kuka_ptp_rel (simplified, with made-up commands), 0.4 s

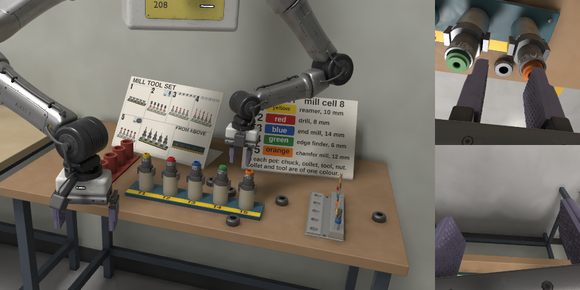R joints 56 46 -89 92 64 -67 66, 481 -271 240, 1 0 -100, -25 -97 -1, 94. L joints -5 48 -75 127 6 -79 49, 89 188 172, 0 1 -100, 51 86 1, 38. Torso joints 701. Base. Camera 1295 -259 736, -89 27 -38, 27 96 6

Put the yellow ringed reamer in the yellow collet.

R: PTP_REL {A1 0.02, A2 0.04, A3 -0.01, A4 0.05, A5 0.01, A6 -0.02, A7 0.01}
L: PTP_REL {A1 3.49, A2 12.40, A3 3.98, A4 -3.14, A5 10.40, A6 13.56, A7 -5.66}
